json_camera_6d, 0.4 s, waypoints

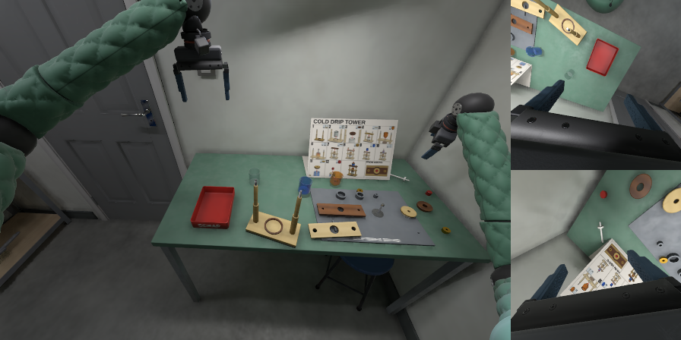R 705 -101 787, 18 44 88, -55 78 -28, 110. L -142 -213 561, 0 77 64, -99 8 -9, 110. Base. Camera 688, 0 -77 -64
{"right": {"position": [0.705, -0.101, 0.787], "rotation": [0.814, 0.438, -0.382, -0.553, 0.785, -0.279], "gripper": 0.110}, "left": {"position": [-0.142, -0.213, 0.561], "rotation": [0.117, 0.634, -0.765, -0.993, 0.076, -0.089], "gripper": 0.110}, "base": [0.000, 0.000, 0.000]}

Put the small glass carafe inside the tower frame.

{"right": {"position": [0.747, 0.052, 0.777], "rotation": [0.760, 0.416, -0.500, -0.650, 0.486, -0.584], "gripper": 0.110}, "left": {"position": [-0.138, -0.209, 0.570], "rotation": [0.091, 0.635, -0.767, -0.996, 0.058, -0.070], "gripper": 0.110}, "base": [0.000, 0.000, 0.000]}
